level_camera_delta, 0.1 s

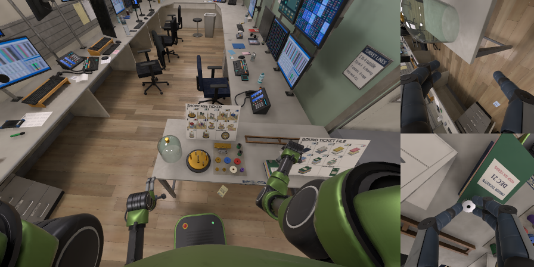R 558 868 398, -4 100 -3, -79 -5 -61, 15, tips 0 -16 145, 12 17 146, -12 16 146. L -269 813 198, -13 71 69, 13 70 -70, 98, tips 0 58 145, 12 -57 146, -12 -57 147. Base. Camera 959, 0 81 59, 100 0 0

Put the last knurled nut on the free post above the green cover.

R500503500500500500485t500513495i500489496m500489496 L500500500500500500501t500500500i500499500m500500500 B500500500
